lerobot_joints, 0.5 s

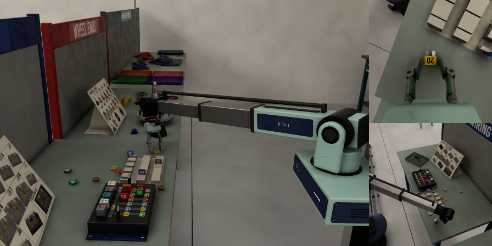R joints 43 83 251 255 9 -107 -159, 704 -571 875, -19 38 -90, 89 45 0, 43. Torso joints 710. Base. Camera 556 1092 1578, 0 -95 -32, -100 -1 2
{"j1.pos": 43.3, "j2.pos": 82.9, "j3.pos": 251.1, "j4.pos": 254.6, "j5.pos": 8.7, "j6.pos": -106.7, "j7.pos": -159.4, "grip.pos": 45, "t1.pos": 709.7, "forward.pos": 0.0, "left.pos": 0.0, "turn_left.pos": 0.0}

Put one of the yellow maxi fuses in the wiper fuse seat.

{"j1.pos": 43.3, "j2.pos": 82.6, "j3.pos": 251.4, "j4.pos": 254.9, "j5.pos": 8.7, "j6.pos": -106.3, "j7.pos": -159.5, "grip.pos": 17, "t1.pos": 709.8, "forward.pos": 0.0, "left.pos": 0.0, "turn_left.pos": 0.0}
